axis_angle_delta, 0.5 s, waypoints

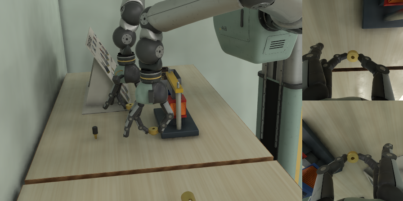R 536 -3 69, -1 0 -100, 79 -62 -1, 22, tips 0 -20 144, 23 83 143, 0 19 146, -23 80 145. L 538 218 70, 0 -1 -100, -93 38 0, 22, tips 0 21 143, 23 -78 145, 0 -19 146, -23 -77 145. Base. Camera 880 1139 517, -32 -88 -34, -93 36 -5

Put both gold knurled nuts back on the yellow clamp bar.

right position: -6.3 -0.2 15.8; rotation: -0.01 -0.01 1.00 8.4; gripper: 0.7; thumb: 0.0 2.9 -1.5; index: 0.0 0.5 -0.4; middle: 0.0 -4.3 -2.7; ring: 0.0 0.0 0.0
left position: -5.7 -3.1 15.2; rotation: -0.01 -0.03 -1.00 8.8; gripper: 0.8; thumb: 0.0 -2.8 -1.4; index: 0.0 -0.1 0.0; middle: 0.0 4.1 -2.4; ring: 0.0 0.0 0.0
base: 0.0 0.0 0.0
